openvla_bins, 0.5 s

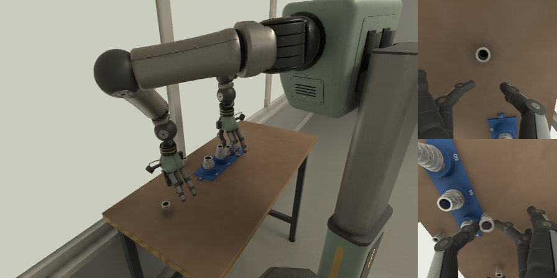R 85 31 1071, 6 90 43, 63 29 -72, 22, tips 0 -22 144, 23 78 145, 0 18 146, -23 79 145. L -134 181 918, 5 90 42, -64 -29 71, 45, tips 0 32 145, 23 -102 129, 0 -30 147, -23 -103 129. Base. Camera 645, -5 -90 -44

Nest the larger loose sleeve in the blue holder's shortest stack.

104 94 185 128 128 128 15 128 128 128 128 128 128 128 128 128 128 128 128 109 155 107 128 128 128 93 128 128 128 128 128 128 128 128 128 128 128 128 128 128 128
